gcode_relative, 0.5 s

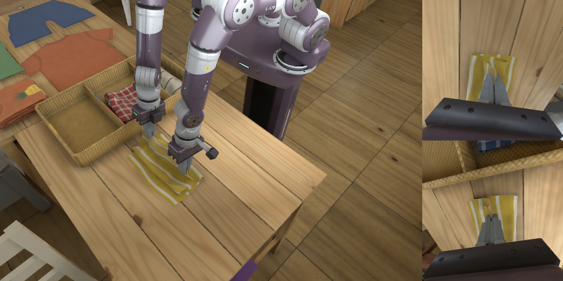R 468 -49 85, 18 0 -98, -98 0 -18, 3. L 474 137 82, 18 0 -98, 98 0 18, 6. Base. Camera 734 536 831, -42 -44 -79, -72 69 -1

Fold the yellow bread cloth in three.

T1 G91 G1 X-1.9 Y0.7 Z-20.7 A-0.2 B1.3 C0.0 S1.7
T2 G91 G1 X6.8 Y1.1 Z-21.3 A0.0 B1.3 C0.0 S4.7
